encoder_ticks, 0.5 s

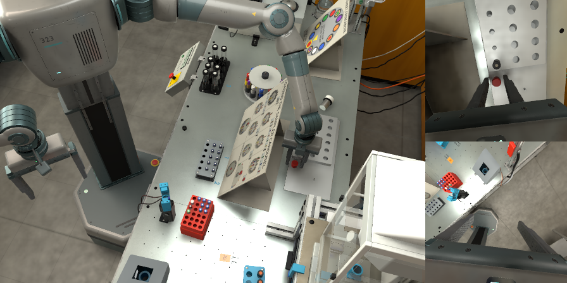R joints 109 41 -96 122 -74 88 -100, 494 -170 1304, 0 0 -100, 0 -100 0, 128. L joints 80 62 -121 72 -81 51 -34, 556 599 927, -1 0 -100, 67 74 -1, 42. Torso joints 940. Base. Camera 1128 -26 2254, -50 24 -83, 44 90 0
3293,2516,955,3432,1204,3052,905,128,2956,2752,672,2866,1129,2630,1656,42,940,0,0,2048

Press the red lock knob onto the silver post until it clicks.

3293,2516,955,3432,1204,3052,905,128,2958,2755,672,2868,1129,2633,1656,0,940,0,0,2048
